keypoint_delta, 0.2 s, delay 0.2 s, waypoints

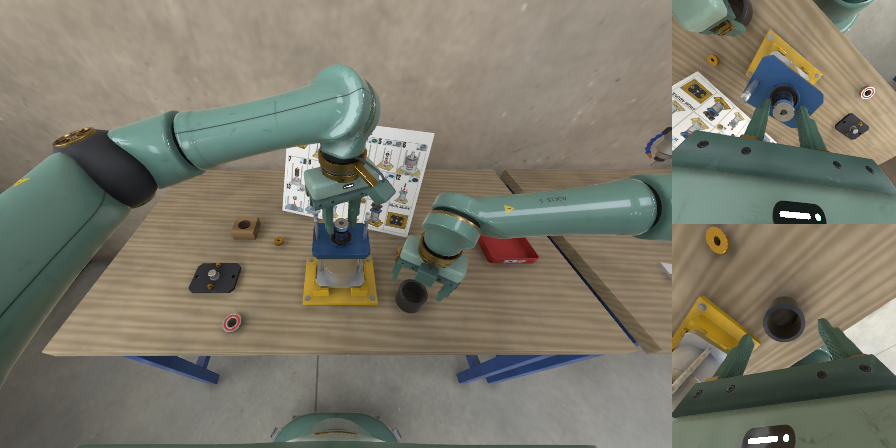R 181 461 233, 0 100 0, 87 0 -50, 90. L 9 319 289, 0 100 0, -92 0 -39, 37. Base. Head 0 48. Camera 546, 0 74 67, 100 0 0

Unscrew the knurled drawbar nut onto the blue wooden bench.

R500500499501501501501500501 L501500500501501549496501450 B500500500 E499500
